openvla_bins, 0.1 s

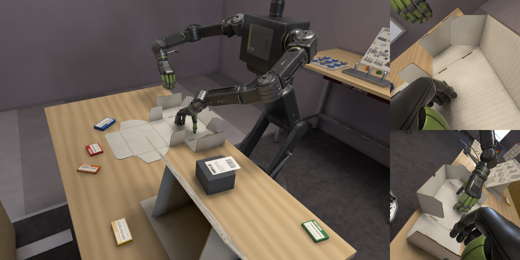R -139 -242 1502, -1 87 49, 46 44 -77, 33, tips 15 23 124, 21 71 125, 4 71 125, -12 72 122, -28 74 110. L -34 -18 1361, -4 84 54, 63 44 -64, 80, tips 15 3 124, 22 -93 126, 4 -91 124, -12 -95 122, -28 -95 107. Base. Camera 729, 3 -85 -53

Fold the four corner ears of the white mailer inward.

128 130 129 128 128 128 90 128 128 128 128 128 128 128 128 128 128 128 128 128 128 128 128 128 128 128 128 128 209 128 128 128 128 128 128 128 128 128 128 128 128 128 128 128 128 128 128
